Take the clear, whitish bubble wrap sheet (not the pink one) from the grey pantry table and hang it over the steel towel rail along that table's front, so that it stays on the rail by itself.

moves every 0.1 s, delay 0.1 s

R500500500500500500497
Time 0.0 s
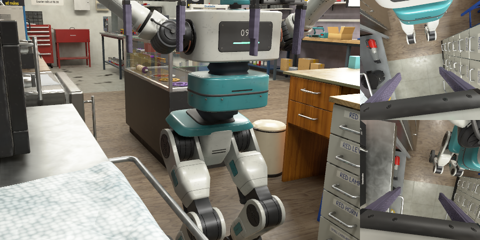C515 R483519499500600500591500541128e425467545 L563520505500600500591500540128e622465550

R499502495499502500500
R497504488498504500489
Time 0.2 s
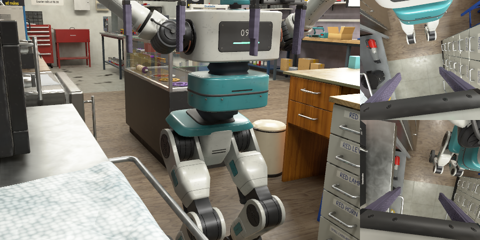C515 R483519499500600500591500541128e425467545 L563520505500600500591500540128e622465550

R493508475497508501500
R489512461494513502491
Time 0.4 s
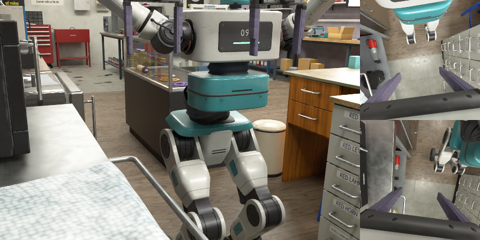C515 R482519496500600499593500538117e425467544 L563520505500600500591500540128e622465550

R486515453492516502500
R485516450492516502491e508494487
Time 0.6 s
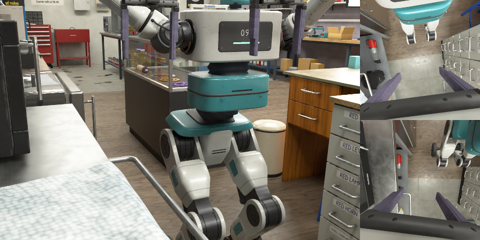C515 R479523485498600493597504526108e427466542 L563520505500600500591500540128e622465550

R485516449492517502500e511492485
R486516449491517502492e512493482
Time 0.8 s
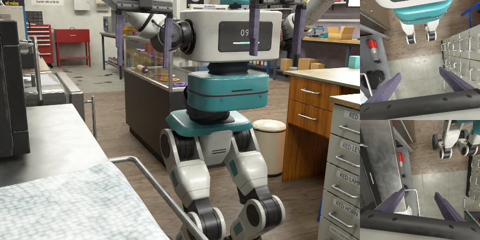C515 R477526477496599490599505516099e428465539 L563520505500600500591500540128e622465550

R485516449491517502500e513494480
R485516449491517502491
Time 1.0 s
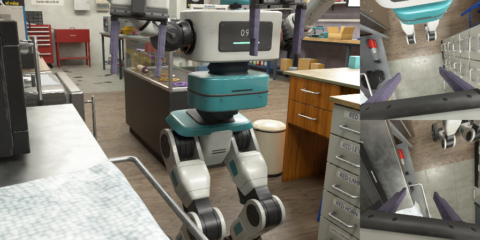C515 R473530463492598484600508499091e431463534 L563520505500600500591500540128e622465550

R485515449491517502500
R485515449491517502491
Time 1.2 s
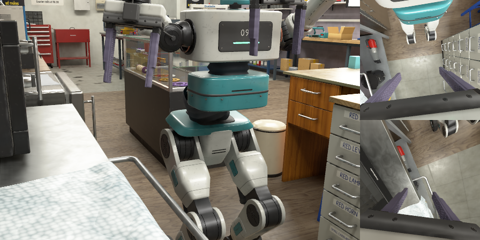C515 R470534452488597479599509486082e435462529 L563520505500600500591500540128e622465550

R485515449490517502500
R485515449490517502491
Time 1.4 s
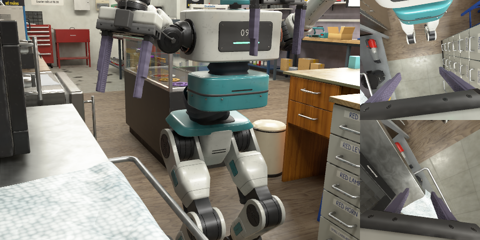C515 R466538440483595475596509472073e439462523 L563520505500600500591500540128e622465550

R485515449491517502500e521509468
R485516449491518502496e521515466
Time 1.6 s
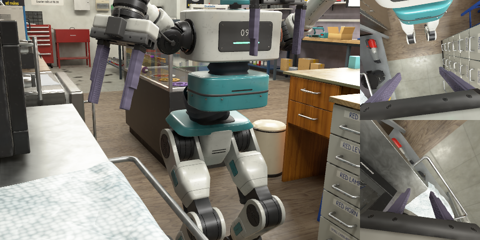C515 R463541429478593471591508459064e444462517 L563520505500600500591500540128e622465550

R486517451491517502500e522517467
R487516455491515502500e519521469
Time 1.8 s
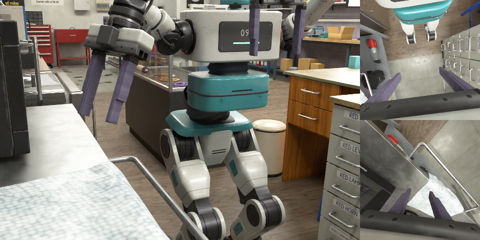C515 R460545418473591470584507446060e449465509 L563520505500600500591500540128e622465550

R488517459492514502500e520523472
R488518462492513501500
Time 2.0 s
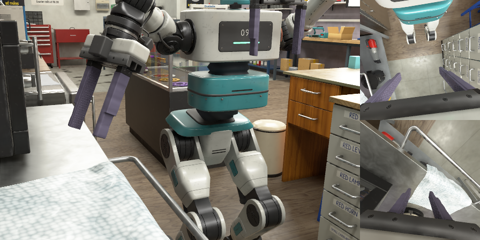C515 R457549409468589468577505437060e454470501 L563520505500600500591500540128e622465550

R491516468493511501500
R494511478495508501500
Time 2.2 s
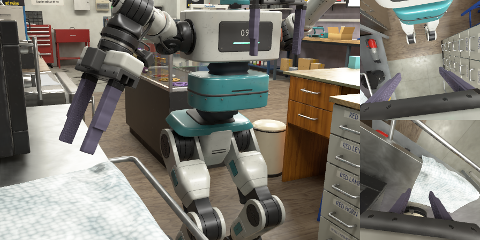C515 R454553401464587467571502429060e460475495 L563520505500600500591500540128e622465550

R498506487497504501500
R500502495
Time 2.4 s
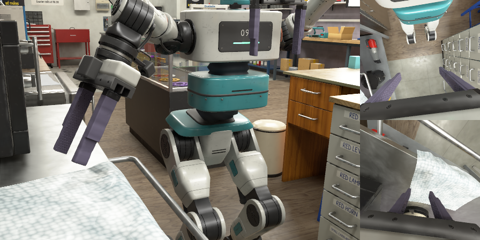C515 R453555397462586467567501426060e464479492 L563520505500600500591500540128e622465550

R500500499
hold
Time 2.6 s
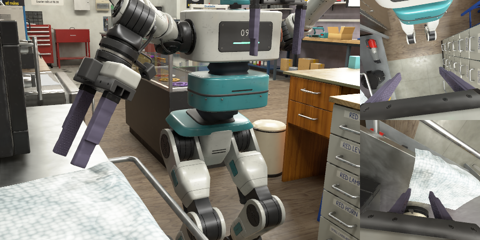C515 R453555396461586466567501425060e465480491 L563520505500600500591500540128e622465550

hold
R500504500
R500511500
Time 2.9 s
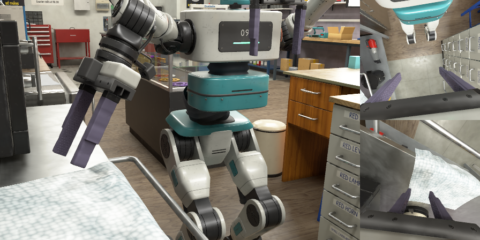C515 R453555396461586466567501426060e465480491 L563520505500600500591500540128e622465550

R500516500500500499500
R500518499
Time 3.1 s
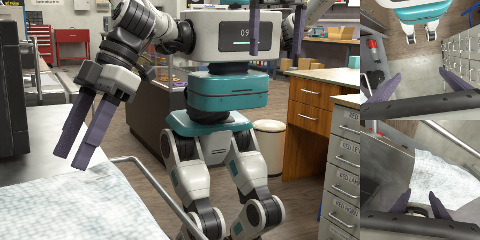C515 R453557396461586466567501426060e465481490 L563520505500600500591500540128e622465550

R500516500
R500512500
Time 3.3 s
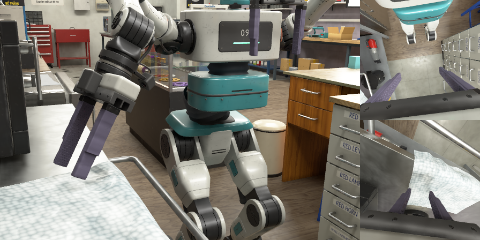C515 R453561396462586466567500426060e465483490 L563520505500600500591500540128e622465550

R500508500
hold
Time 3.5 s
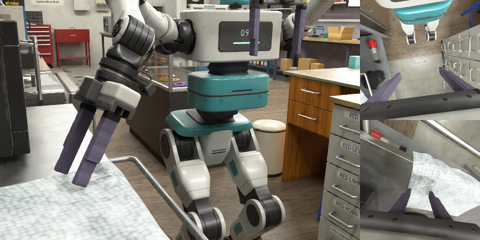C515 R453564396462586466567500426060e465484489 L563520505500600500591500540128e622465550

hold
hold
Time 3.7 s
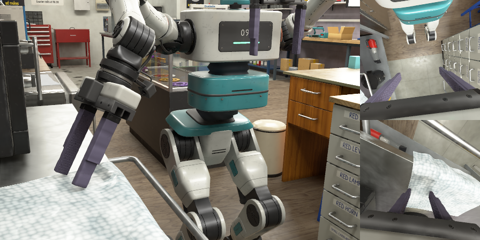C515 R453564396461586466567500426060e465484489 L563520505500600500591500540128e622465550

hold
R501504500500500500490
R501504501500500500490
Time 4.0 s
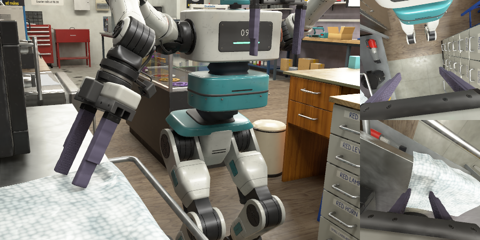C515 R453564396461586466567500426060e465484489 L563520505500600500591500540128e622465550

R501504501500500499490
R501504501
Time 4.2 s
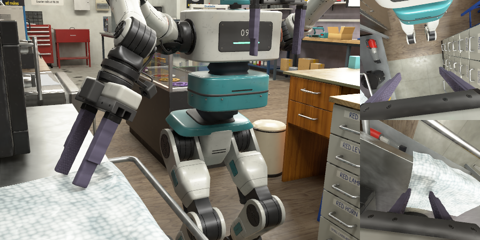C515 R454564396461585465567500426059e465483489 L563520505500600500591500540128e622465550

R501504501501500499490
R502504501501500499490
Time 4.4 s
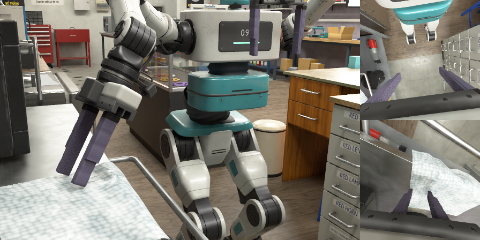C515 R454564396461585465567500426041e465483489 L563520505500600500591500540128e622465550

R502504501500500499490
R502504502500500500490
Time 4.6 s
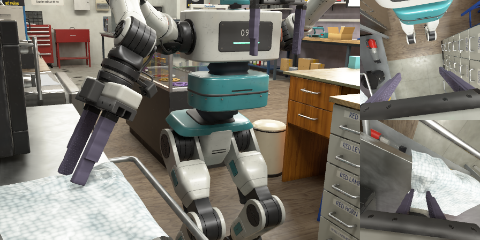C515 R454564396462586465567500425031e465483489 L563520505500600500591500540128e622465550

R501504501501500500490
R501504501501500499490
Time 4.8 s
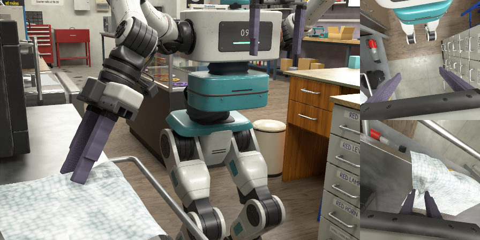C515 R454564396461585465567500426030e465483490 L563520505500600500591500540128e622465550

R500504501500500499490
R500504501500500500490
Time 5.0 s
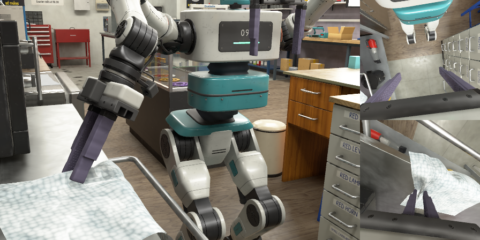C515 R454564397462586465567500426012e465483490 L563520505500600500591500540128e622465550

R500504501501500500494
R500504501501500499495
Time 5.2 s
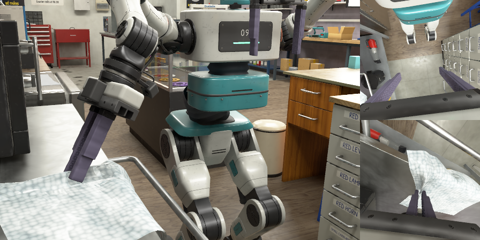C515 R455564397461585465567500426003e465483490 L563520505500600500591500540128e622465550

R499504501501500499495
hold
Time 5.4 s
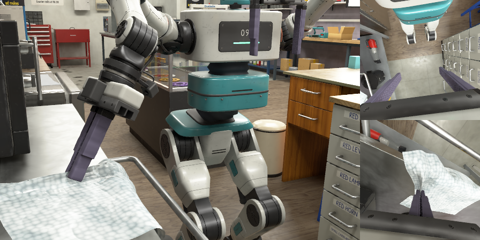C515 R455564397462586465567499426003e465483490 L563520505500600500591500540128e622465550

hold
hold
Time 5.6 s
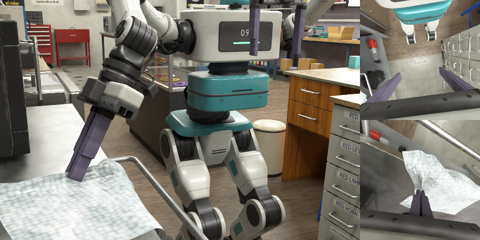C515 R455564397462586465567500426003e465483490 L563520505500600500591500540128e622465550

hold
hold
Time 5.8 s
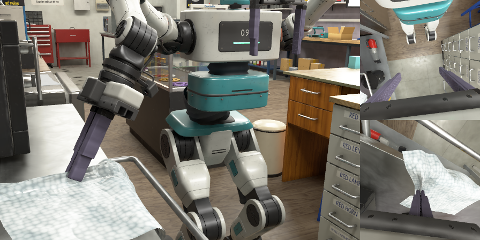C515 R455564397462586465567500426002e465483490 L563520505500600500591500540128e622465550

hold
hold
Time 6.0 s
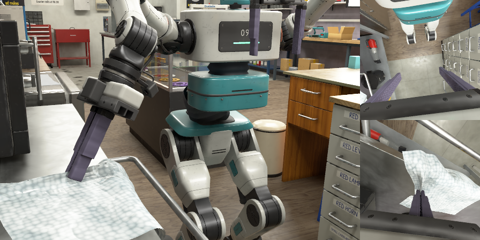C515 R455564397462586465567500426002e465483490 L563520505500600500591500540128e622465550

hold
R499497501500502499500
R498488500500503499500
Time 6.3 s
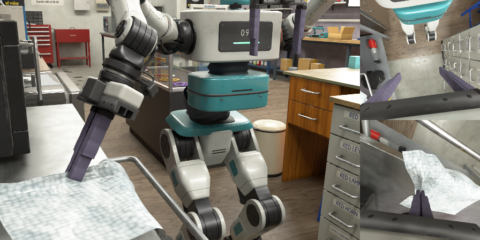C515 R455564397462586465567499425002e465483490 L563520505500600500591500540128e622465550

R499476499500504498500
R501468501500507496500
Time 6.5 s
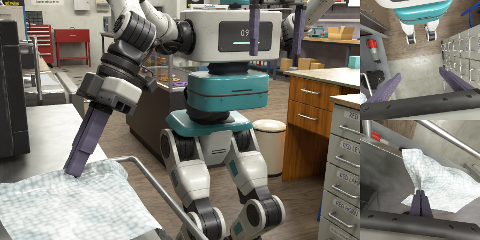C515 R454560397462586467565499424002e465482490 L563520505500600500591500540128e622465550

R504469504499512494500
R507473506498516491500
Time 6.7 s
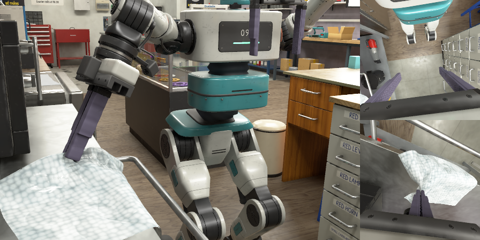C515 R454553397463588469559496420002e465480491 L563520505500600500591500540128e622465550

R510475508498521489500
R511476511498524487500
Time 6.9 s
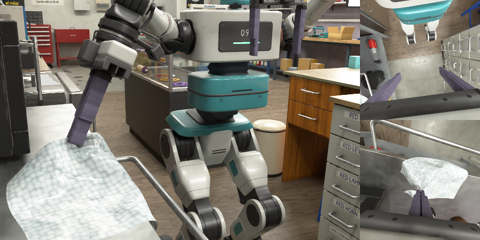C515 R456549398465589471551492414002e466479491 L563520505500600500591500540128e622465550

R513476512498525486500
R514475512498526486500
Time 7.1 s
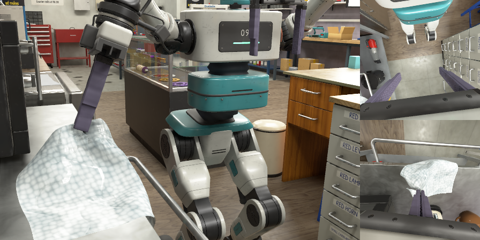C515 R459542401471593477528485405002e468478491 L563520505500600500591500540128e622465550

R515475512498526486500
R515476512498525486500
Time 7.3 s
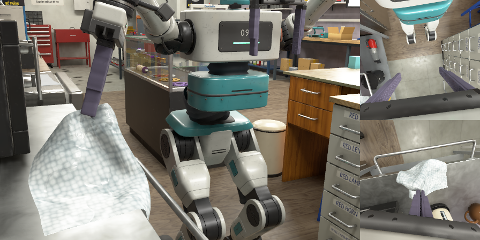C515 R461537403475595480512483402002e469477491 L563520505500600500591500540128e622465550

R515475512498525486500
R515475511498526487500
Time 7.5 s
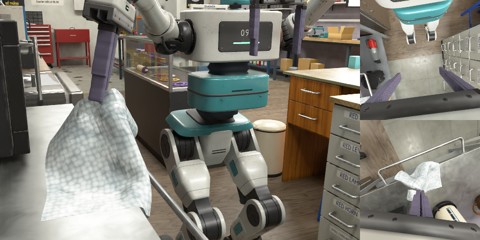C515 R465531407484597483486481403002e470475492 L563520505500600500591500540128e622465550

R515475511498526487500
R515475511498525486500
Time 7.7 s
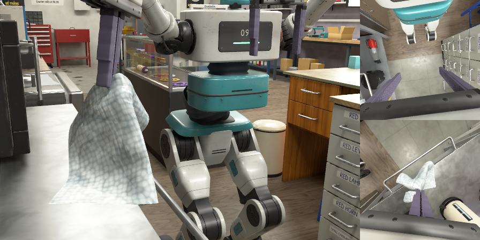C515 R468526408489598484470481406002e470473493 L563520505500600500591500540128e622465550

R514474510498525485500
R515474510498525486500
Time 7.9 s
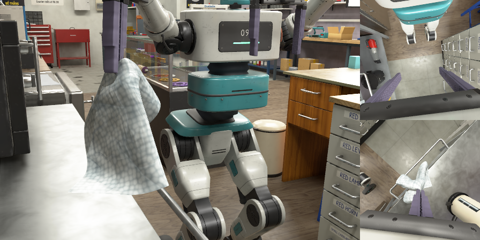C515 R472519412499599484446485417002e469471495 L563520505500600500591500540128e622465550

R515475510498525487500
R513477509498523488500
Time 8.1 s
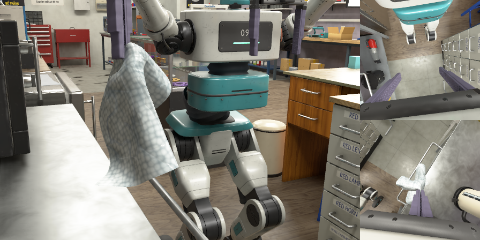C515 R475513414505598482430491429002e467468497 L563520505500600500591500540128e622465550

R509483506498517490500
R506489504499511493500
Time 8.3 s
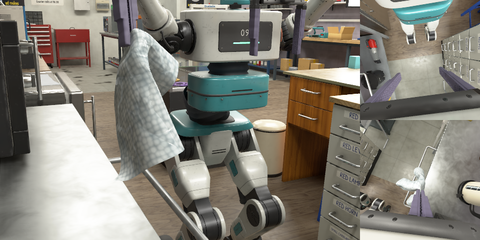C515 R478509415510597480421495439002e464465501 L563520505500600500591500540128e622465550

R503495501500506497500e496501502
R501499500
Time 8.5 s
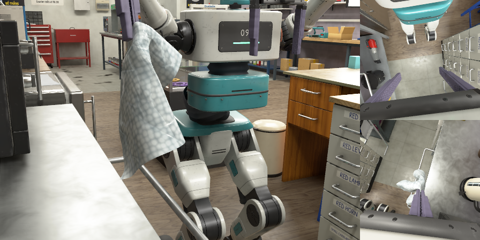C515 R479506416514597478415500447002e462463503 L563520505500600500591500540128e622465550

hold
hold
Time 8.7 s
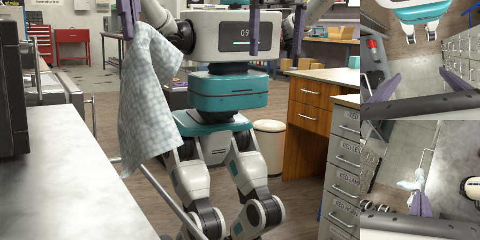C515 R479506416513597478414500448002e462464502 L563520505500600500591500540128e622465550

hold
hold
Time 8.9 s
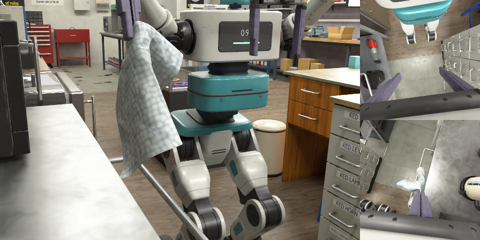C515 R479506416513597478415500448002e462464502 L563520505500600500591500540128e622465550

hold
hold
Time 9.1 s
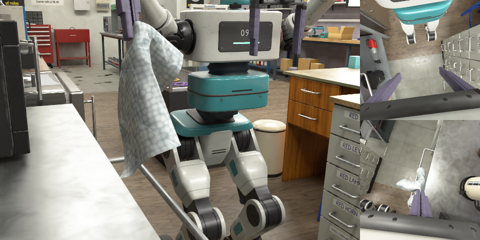C515 R479506416513597478415500448002e462464502 L563520505500600500591500540128e622465550

hold
hold
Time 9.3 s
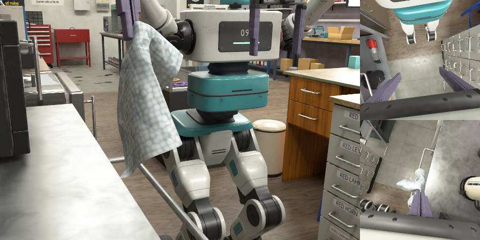C515 R479506416513597478415500448002e462464502 L563520505500600500591500540128e622465550

hold
hold
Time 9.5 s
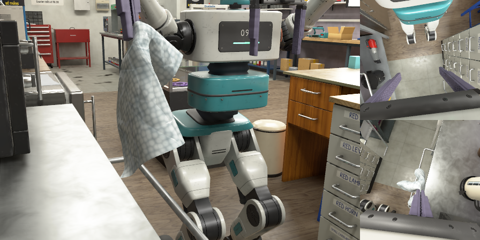C515 R479506416513597478415500448002e462464502 L563520505500600500591500540128e622465550

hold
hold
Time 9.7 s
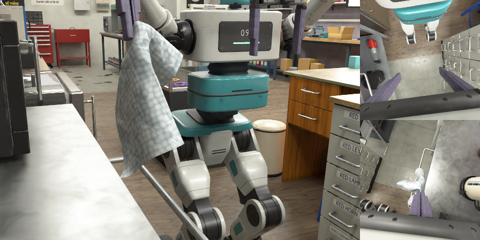C515 R479506416513597478415500448002e462464502 L563520505500600500591500540128e622465550

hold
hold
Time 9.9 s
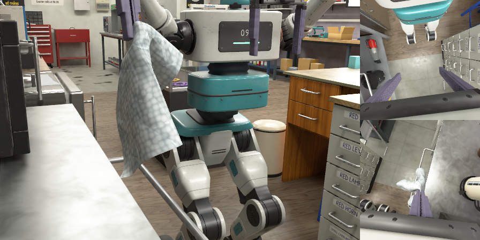C515 R479506416513597478415500448002e462464502 L563520505500600500591500540128e622465550

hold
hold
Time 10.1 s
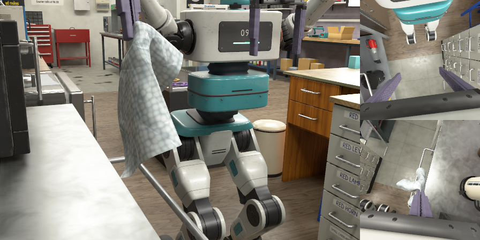C515 R479506416513597478415500448002e462464502 L563520505500600500591500540128e622465550

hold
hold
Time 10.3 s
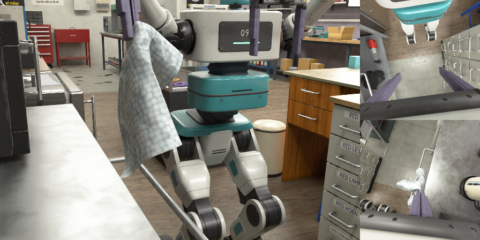C515 R479506416513597478415500448002e462464502 L563520505500600500591500540128e622465550

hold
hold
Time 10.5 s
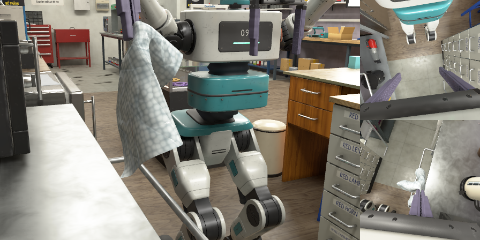C515 R479506416513597478415500448002e462464502 L563520505500600500591500540128e622465550

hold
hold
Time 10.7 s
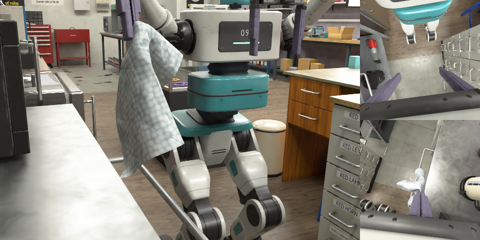C515 R479506416513597478415500448002e462464502 L563520505500600500591500540128e622465550

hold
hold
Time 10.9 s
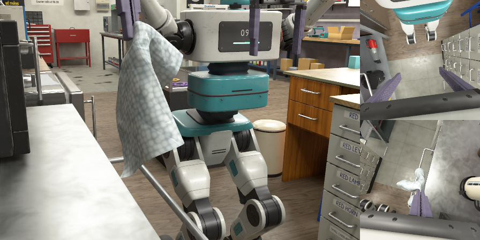C515 R479506416513597478415500448002e462464502 L563520505500600500591500540128e622465550

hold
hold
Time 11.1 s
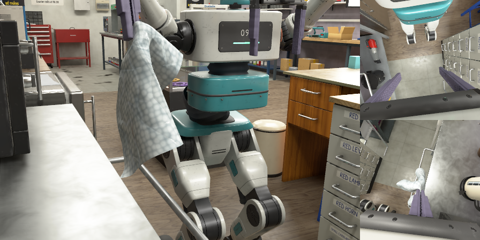C515 R479506416513597478415500448002e462464502 L563520505500600500591500540128e622465550

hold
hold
R504506502500503500500
